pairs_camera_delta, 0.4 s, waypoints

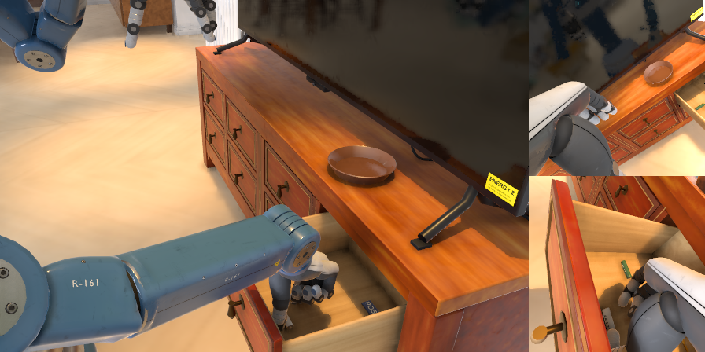R 48 272 930, -6 91 40, 40 -34 85, 26, tips 24 33 155, 24 100 156, 9 62 106, -14 57 94, -31 55 85. L -194 -291 974, 0 87 50, -94 17 -31, 136, tips 21 15 175, 30 -148 177, 6 -149 178, -18 -150 173, -40 -147 146. Camera 1066, 0 -87 -50

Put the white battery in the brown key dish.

R: position x=+0 y=+18 z=+10 rotation rx=+0.0 ry=+0.5 rz=-0.5 thumb thumb_x=+0 thumb_y=+0 thumb_z=+0 index index_x=+0 index_y=+0 index_z=+0 middle middle_x=+0 middle_y=+0 middle_z=+1 ring ring_x=+0 ring_y=+0 ring_z=+0 little little_x=+1 little_y=+0 little_z=+1 | L: position x=+0 y=+0 z=+0
